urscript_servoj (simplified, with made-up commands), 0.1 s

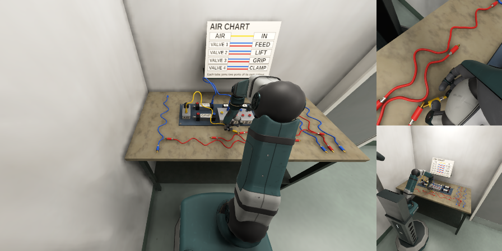R joints 10 27 96 67 -102, 501 -114 897, -12 -58 -81, -14 82 -56, 13, tips 17 28 106, 18 67 108, 6 44 74. Torso joints 524. Base. Head 0 49. Camera 18 172 1473, 66 0 -75, -1 -100 0
servoj([0.1725, 0.4777, 1.6805, 1.1704, -1.7848])
rq_move(222)
set_thumb([0.017, 0.028, 0.106])
set_index([0.018, 0.067, 0.108])
set_middle([0.006, 0.044, 0.074])
set_torso([0.524])
set_base([0.000, 0.000, 0.0000])
set_head([-0.0072, 0.8486])

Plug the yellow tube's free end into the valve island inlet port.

servoj([0.1675, 0.5547, 1.5705, 1.3470, -2.0442])
set_thumb([0.017, 0.027, 0.106])
set_middle([0.006, 0.043, 0.074])
set_base([0.000, 0.000, -0.0001])
set_head([-0.0084, 0.8490])
